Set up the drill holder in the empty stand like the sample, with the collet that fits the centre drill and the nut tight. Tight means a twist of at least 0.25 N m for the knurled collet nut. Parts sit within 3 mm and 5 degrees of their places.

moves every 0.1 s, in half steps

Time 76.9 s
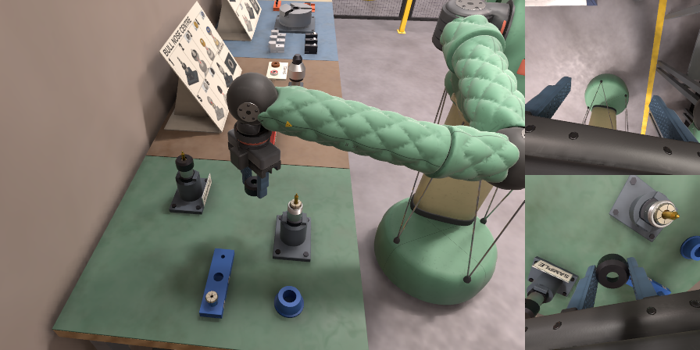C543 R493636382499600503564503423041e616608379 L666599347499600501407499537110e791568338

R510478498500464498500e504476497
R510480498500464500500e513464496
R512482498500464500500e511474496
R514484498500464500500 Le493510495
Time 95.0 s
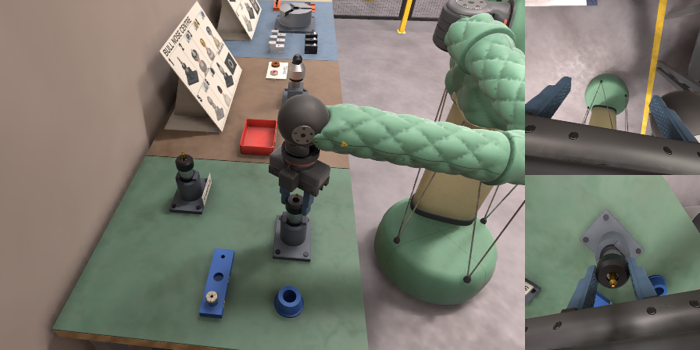C543 R514643375499600503573503432041e639607375 L667599347499600501407499537110e791568338

R499502504500590500500
R499502504500590500500
R499500504500590500500
R499500504500590500500
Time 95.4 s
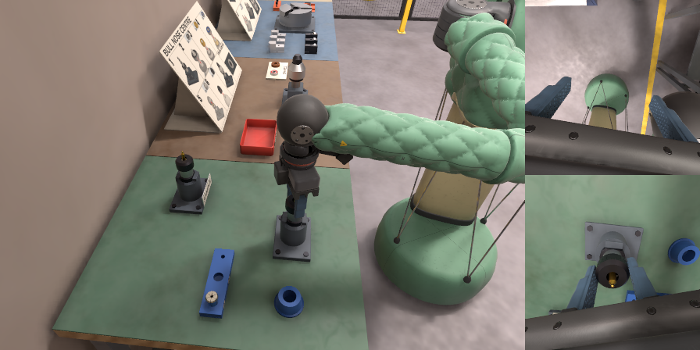C543 R513643375501600502514502401041e638606375 L667599347499600501407499537110e791568338

R499500504500590500500
R498500502500592500500
R499500504500590500500
R499500504500590500500
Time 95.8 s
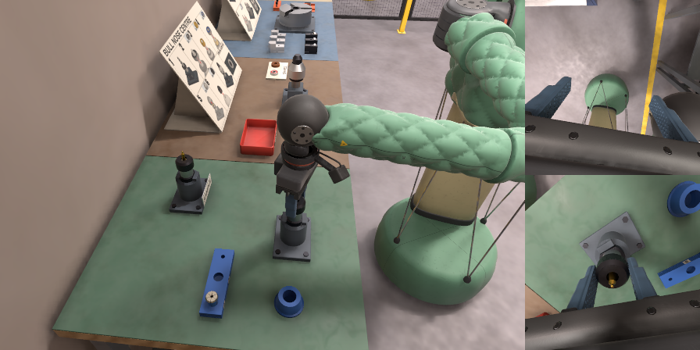C543 R512643377502600501449502414041e639605375 L667599347499600501407499537110e791568338

R499500504500590500500
R499500504500590500500
R499500504500588500500
R499500504500590500500
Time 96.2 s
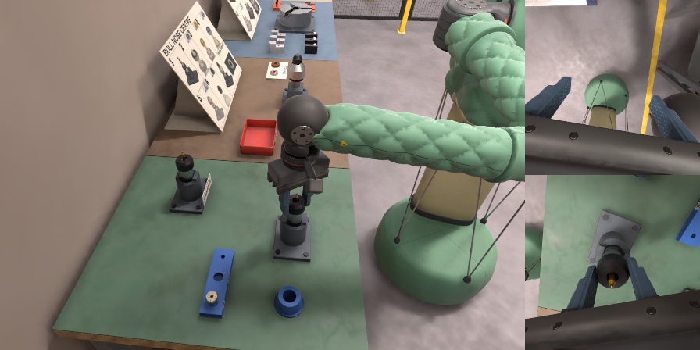C543 R513643378503600499407502464041e639604375 L667599347499600501407499537110e791568338

R499500504500592500500
R499500504500590500500e494520501
R499500504500588500500
R499500504500588500500
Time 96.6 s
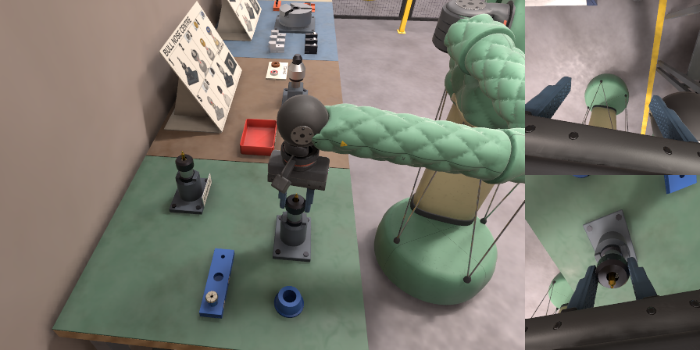C543 R514643378502600498405502532041e639605375 L667599347499600501407499537110e791568338

R499500504500590500500
R499500504500588500500
R499500504500578500500
R501500504500564500500
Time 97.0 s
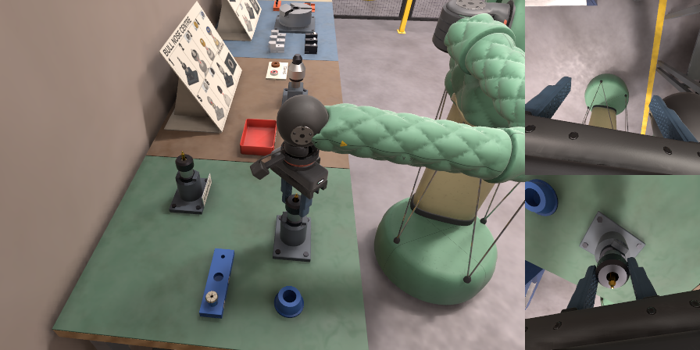C543 R515643378500600497440502580041e639604375 L667599347499600501407499537110e791568338

R501500504500548500500
R501500504500534500500
R501500504500518500500
R501500504500506500500
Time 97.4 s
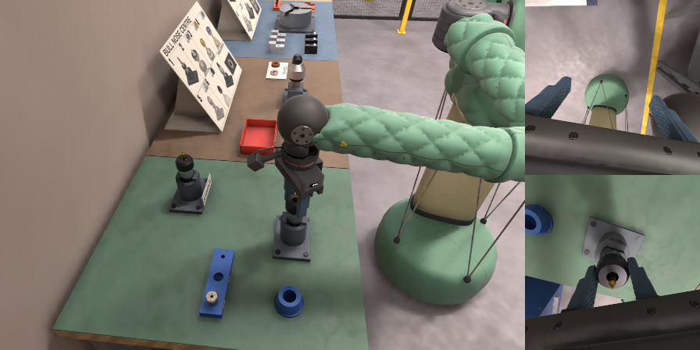C543 R515643378499600497459502591041e639604375 L667599347499600501407499537110e791568338

hold
hold
R499500504500500500515
hold
hold
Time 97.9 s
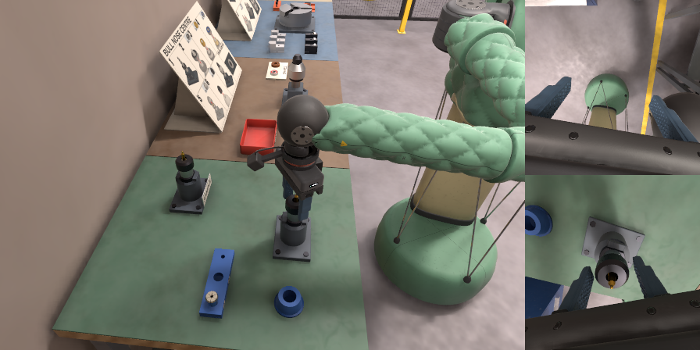C543 R515643378499600497459502591056e639604375 L667599347499600501407499537110e791568338

R498498502
hold
hold
R500498502500490500500
R500498502500474500500
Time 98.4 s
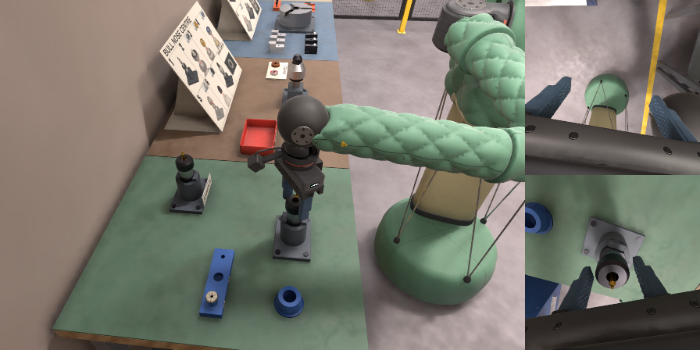C543 R515643378499600497454502589056e639604375 L667599347499600501407499537110e791568338

R499498504500454500500
R499498504500436500500
R498498502500420500500
R498498502500408498500
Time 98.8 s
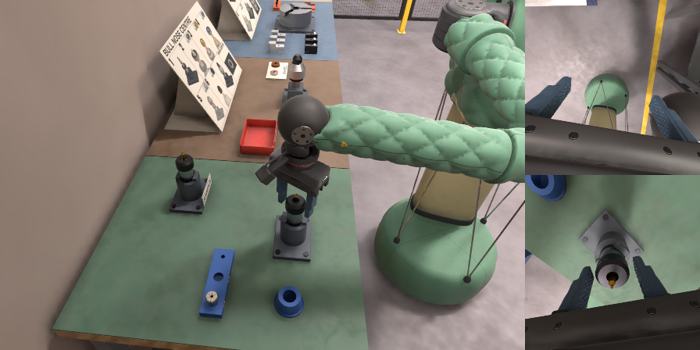C543 R514643379501600497416502555056e639605375 L667599347499600501407499537110e791568338

R499498504500402498500
R499498504500400500500
R498498502500400502500
R498498502500402500500
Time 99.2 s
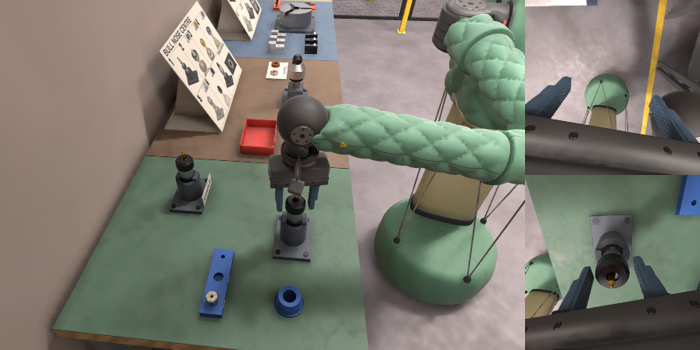C543 R513643378502600499402502483056e639606375 L667599347499600501407499537110e791568338

R498496502500400500500
R499496504500400500500
R501498504500400500500
R500500502500402500500
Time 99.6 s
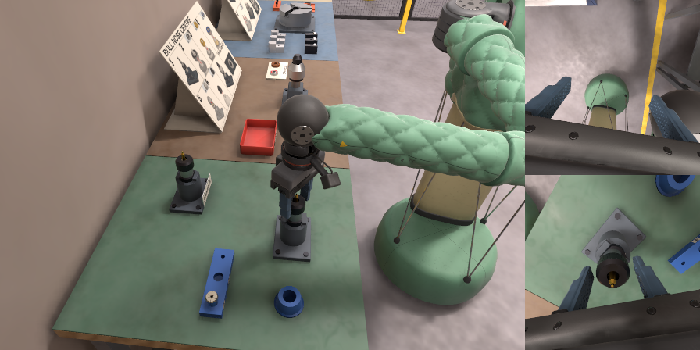C543 R512643377502600501440502420056e638607375 L667599347499600501407499537110e791568338

R498500502500402500500
R498498502500400500500
R499498504500398500500
R499498504500402500500
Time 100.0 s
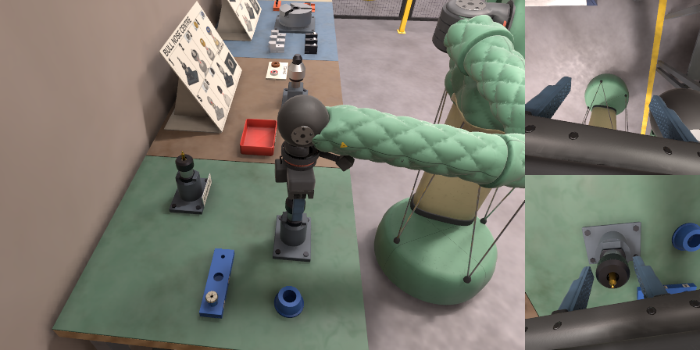C543 R513643376501600503511503401056e638609376 L667599347499600501407499537110e791568338

R498498502500402500500
R498498502500400500500
R498498502500400500500
R499498504500402500500
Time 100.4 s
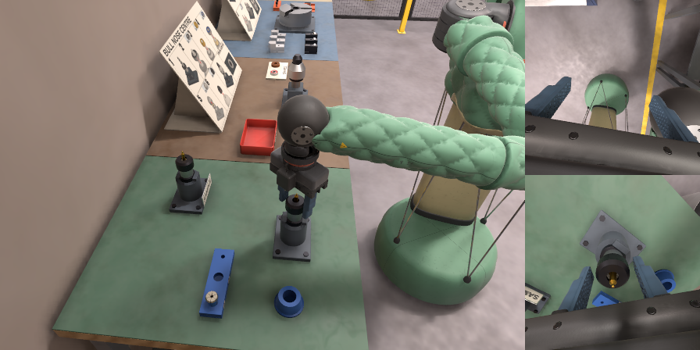C543 R514643375499600503576503435056e638611376 L667599347499600501407499537110e791568338

R501498504500400498500
R500498502500400498500
R498498502500400500500
R498500502500400500500
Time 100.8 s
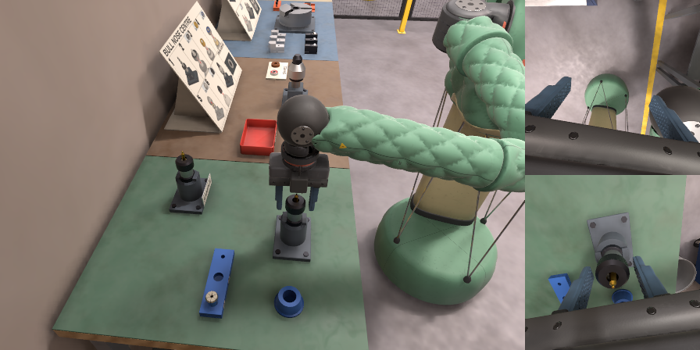C543 R515643375497600502600503503056e637613376 L667599347499600501407499537110e791568338

R498498502500400500500
R498498502500400500500
R499498504500404500500
R501498504500412500500
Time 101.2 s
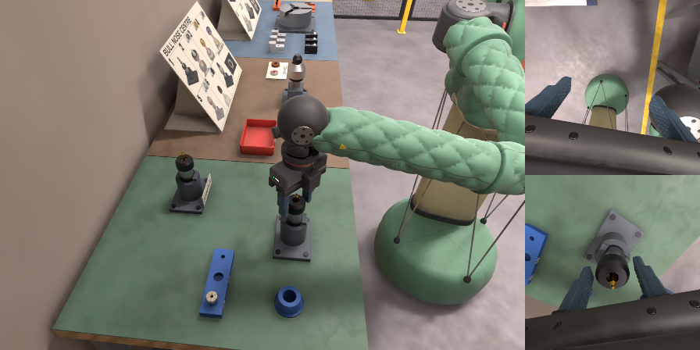C543 R516643376497600500573503569056e637615376 L667599347499600501407499537110e791568338

R500498502500428500500
R500498502500444498500
R498498502500466498500
R498498502500484500500
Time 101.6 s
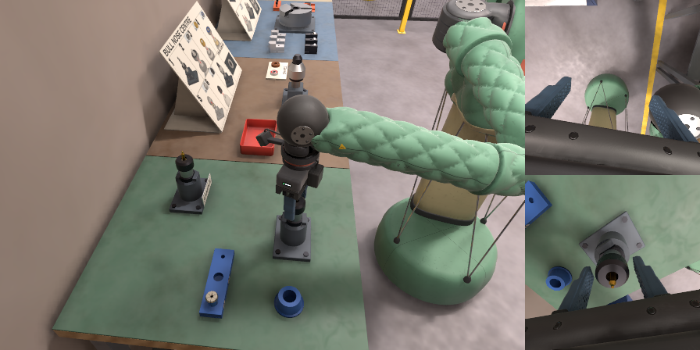C543 R516643377497600499544502590056e636616376 L667599347499600501407499537110e791568338

hold
R499498504
R499498504500502500460
R498498502500500500460
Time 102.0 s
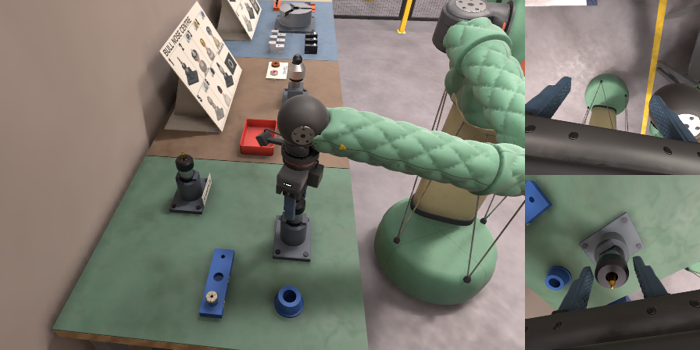C543 R516643377497600499543502590056e637617376 L667599347499600501407499537110e791568338

R498498502500500500460
R498498502500500500460
R499498504500500500490
R499498504500500500490
R499498504500500500490
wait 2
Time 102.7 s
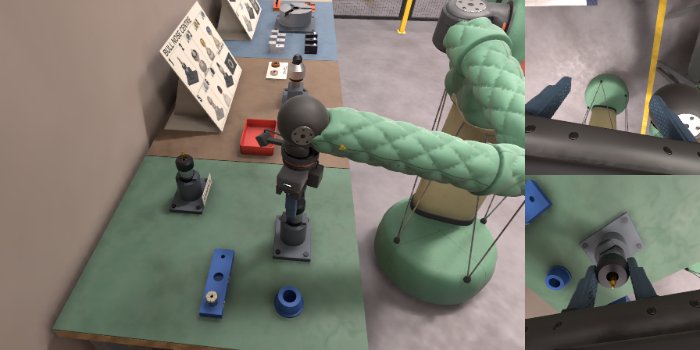C543 R516643377497600499543502590041e636617376 L667599347499600501407499537110e791568338

hold
R499500504500514500500
R499502504500528500500
R499502504500542500500
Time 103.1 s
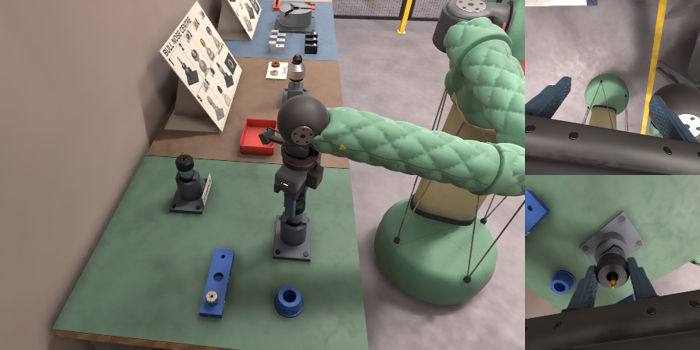C543 R516643376497600499555502584041e636616376 L667599347499600501407499537110e791568338

R499502504500556500500
R498502502498572500500
R499502504498584500500
R499502504500590500500
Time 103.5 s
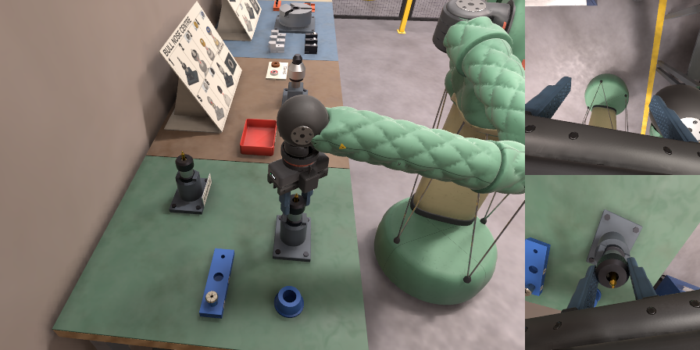C543 R516643375497600501591502542041e637614376 L667599347499600501407499537110e791568338

R499502504500590500500
R499502504500592500500
R499502504500592500500
R499502504500592502500
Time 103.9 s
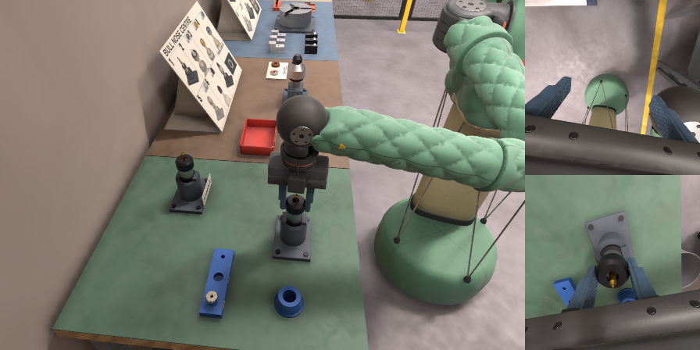C543 R515643375498600503597502476041e637612376 L667599347499600501407499537110e791568338

R499502504500590502500
R499502504500592500500
R499500504500592500500
R499500504500592502500
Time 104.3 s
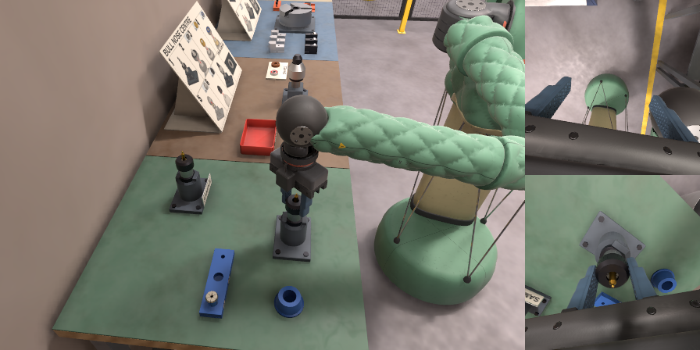C543 R514643375500600503560502420041e637611376 L667599347499600501407499537110e791568338

R499500504500592502500
R499500504500590500500
R499500504500590500500
R499500504500590500500
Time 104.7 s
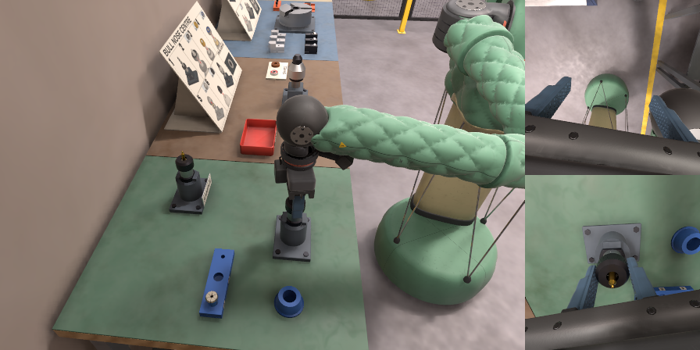C543 R513643376502600502498502400041e638609376 L667599347499600501407499537110e791568338

R499500504500592500500
R499500504500592500500
R499500504500592500500
R501500504500590500500
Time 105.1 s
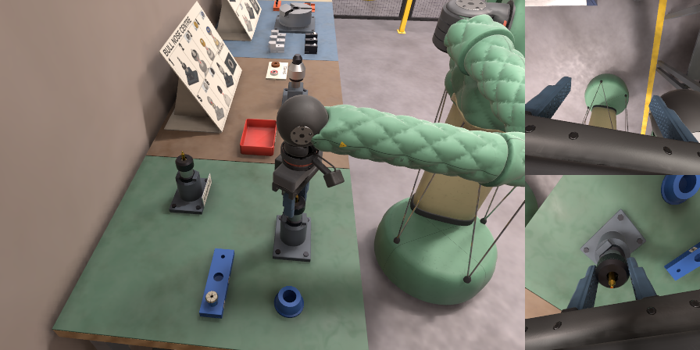C543 R512643377503600500435502424041e638608375 L667599347499600501407499537110e791568338

R500500502500590500500
R498500502502592500500
R498500502500590500500
R499500504500588500500
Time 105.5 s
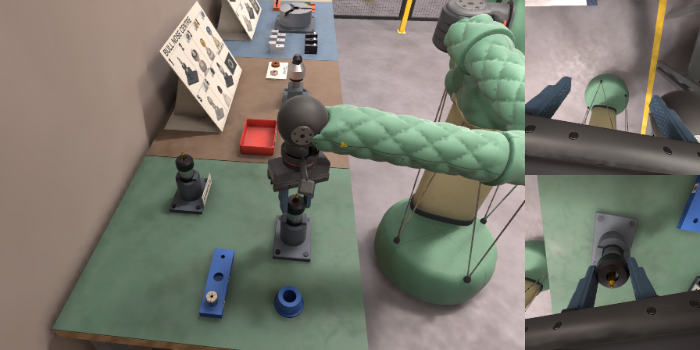C543 R513643378502600499402502482041e638607375 L667599347499600501407499537110e791568338

R499500504500590500500
R498500502500590500500
R498500502500588500500
R498500502500590500500e492518501
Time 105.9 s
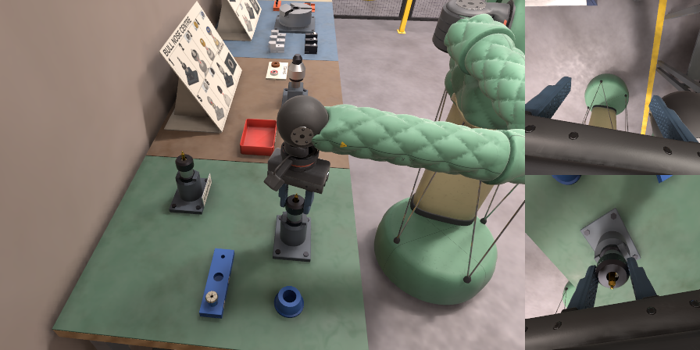C543 R514643379501600498411502546041e639606375 L667599347499600501407499537110e791568338

R498500502500588500500
R499500504500578500500
R499500504500564500500
R499498504500548500500
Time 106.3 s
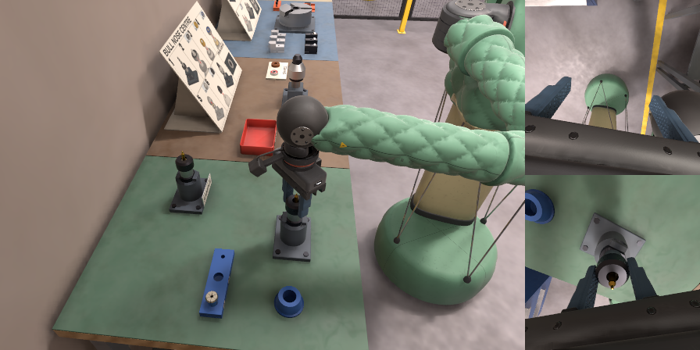C543 R515643378500600497448502586041e638607375 L667599347499600501407499537110e791568338

R498498502500534500500
R498498502500518500500
R498498502500506500500
hold
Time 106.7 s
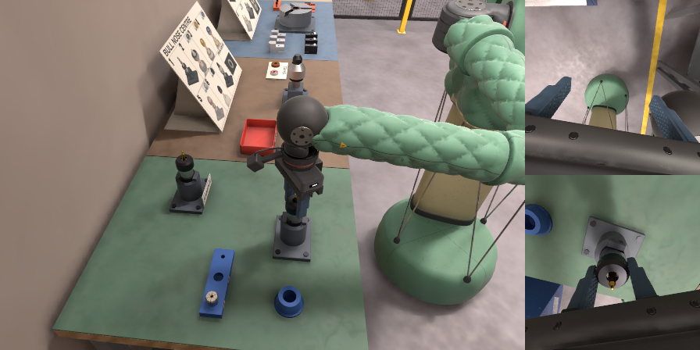C543 R516643378500600497459502591041e638607375 L667599347499600501407499537110e791568338

hold
R499498504500500500515
hold
hold
hold
